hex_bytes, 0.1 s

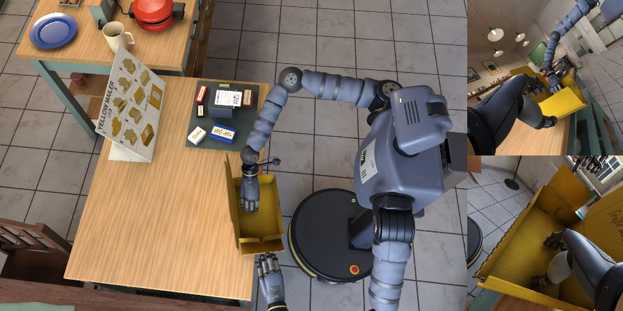R 45 1428 479, -1 100 -1, 3 -1 -100, 76, tips 16 0 124, 21 91 125, 4 92 125, -13 92 122, -28 93 108. L 99 1301 192, -11 74 66, 11 67 -74, 64, tips 15 -9 125, 21 -86 125, 4 -90 125, -12 -90 122, -27 -82 109. Base. Camera 2304, -2 90 43, 100 3 0

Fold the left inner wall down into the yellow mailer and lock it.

8008008008008008003D88008008008008008008008008008008008008008008007F080582780080A80B8FE8007DD80080082E80180082D801800832800800800800800800800
